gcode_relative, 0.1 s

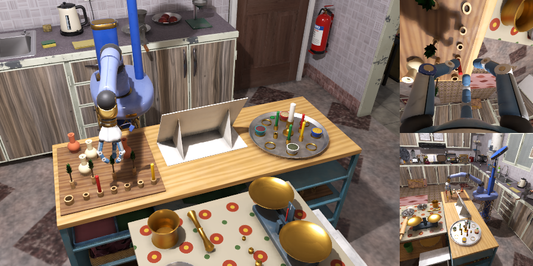R 711 -120 186, 20 -7 -98, 93 -31 21, 31, tips 0 -23 146, 20 11 146, -20 12 146. Base. Camera 1935 -182 1176, -76 27 -59, 34 94 0

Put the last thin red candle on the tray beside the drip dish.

G91 G1 X1.6 Y-18.6 Z-5.8 A-1.0 B0.1 C3.3 S31.0
